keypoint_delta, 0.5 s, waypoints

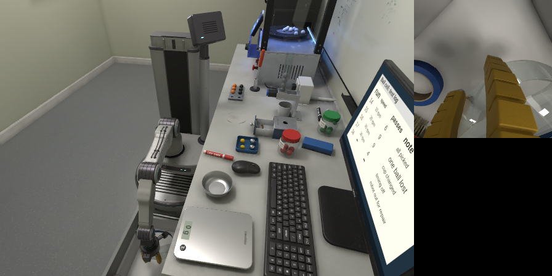R -273 1213 540, 0 100 0, -83 0 56, 50. Camera 1397, 0 63 78, 100 0 0

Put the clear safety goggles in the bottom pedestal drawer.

R501561501472500517525500481
